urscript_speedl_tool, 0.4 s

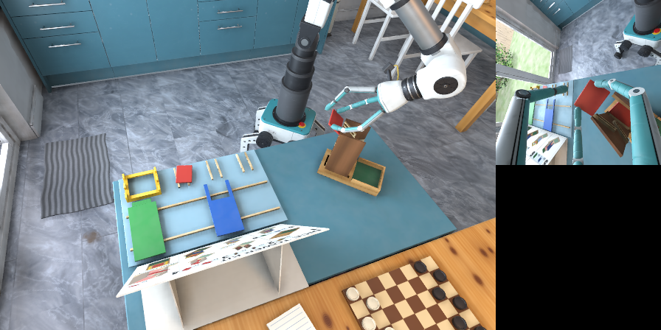R 304 594 676, -64 71 28, 69 70 -20, 61, tips 0 -31 199, 42 20 200, -29 16 200. Base. Camera 1572, 6 78 62, 100 -7 0

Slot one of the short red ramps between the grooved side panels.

speedl(in_tool([0.005, 0.010, 0.004, -0.07, 0.00, 0.00]), a=5)
rq_move(188)
set_thumb([0.000, 0.000, 0.000])
set_index([0.000, 0.000, 0.000])
set_middle([0.000, 0.000, 0.000])
set_base([0.000, 0.000, 0.000])
